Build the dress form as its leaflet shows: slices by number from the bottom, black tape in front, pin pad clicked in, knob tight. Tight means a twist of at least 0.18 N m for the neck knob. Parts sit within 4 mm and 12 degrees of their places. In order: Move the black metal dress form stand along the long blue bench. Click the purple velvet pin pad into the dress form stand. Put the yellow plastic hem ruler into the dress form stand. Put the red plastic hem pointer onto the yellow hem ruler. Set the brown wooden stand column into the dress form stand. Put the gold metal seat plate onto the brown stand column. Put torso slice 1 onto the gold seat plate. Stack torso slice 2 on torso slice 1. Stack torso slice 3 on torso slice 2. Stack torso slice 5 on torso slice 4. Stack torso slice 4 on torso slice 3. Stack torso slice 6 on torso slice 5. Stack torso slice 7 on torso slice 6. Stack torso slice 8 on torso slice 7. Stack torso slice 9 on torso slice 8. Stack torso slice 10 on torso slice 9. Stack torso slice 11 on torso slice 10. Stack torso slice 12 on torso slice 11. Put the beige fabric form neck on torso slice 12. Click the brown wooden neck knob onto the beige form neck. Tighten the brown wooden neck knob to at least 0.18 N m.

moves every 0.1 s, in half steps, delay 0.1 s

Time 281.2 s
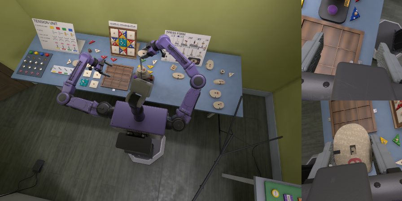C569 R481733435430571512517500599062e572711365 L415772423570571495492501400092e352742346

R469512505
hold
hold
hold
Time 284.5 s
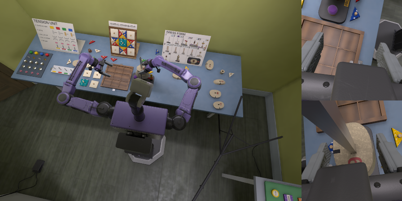C569 R476784435430571512517500598081e573731371 L415772423570571495492501400092e352742346

R504496498 L504496498500498500497
R528482494 L523486494499488503507
R557466489e546494475 L548472489498476505500
R591452483 L573456482498464510500
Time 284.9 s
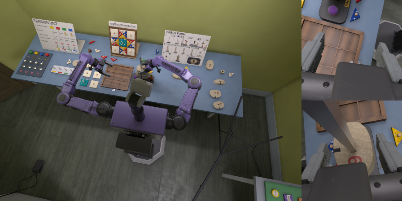C569 R477783435430571512517500598081e574731371 L416772423570571496494500400089e352742346

R613446473 L593444477497456512500
R627458460 L601438476498450514500
R631472451500502500500 L606434476498448514500
R632486442500502500500 L606434482497446512500
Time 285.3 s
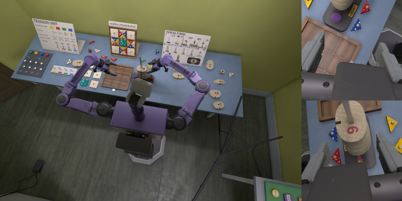C569 R494776431430571513518500598081e586729364 L429764420564576510517499401089e351741344

R633490439e593510400 L607434488495446513500
R634496437500502500500e585516397 L609434498494446511500e538470593
R636496438500502500500e577520394 L612434508494448511500e555462611
R637498439499504498500e566520390 L616434522494448511500e576450628
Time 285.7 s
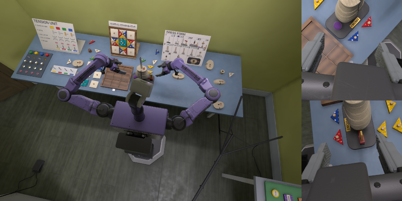C569 R514774423430570514519499598081e600729349 L446754418553581525544499410089e354738353

R636498438 L620434535493448510500e600434632
R635498438497502499500 L622436550492448510500e617424627
R636500438498502501500 L624438560491448509500e633416613
R637498439498502501500 L623440567491450509500e644412594
